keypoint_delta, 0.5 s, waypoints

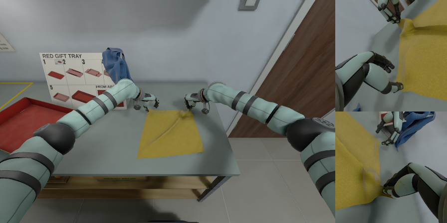R 114 484 489, 0 98 19, -80 -11 58, 0, tips 14 31 105, 18 40 105, 7 40 107. L -87 497 490, 0 100 4, -80 2 -60, 39, tips 13 -14 104, 18 -66 105, 3 -64 105. Base. Head 0 36. Camera 1315, 0 73 68, 100 0 0

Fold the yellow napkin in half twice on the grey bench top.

R495513498500501497500502497t501524490i498486493m497491495 L500520503497499488503501494t500502500i500499500m500498501 B500500500 E501501
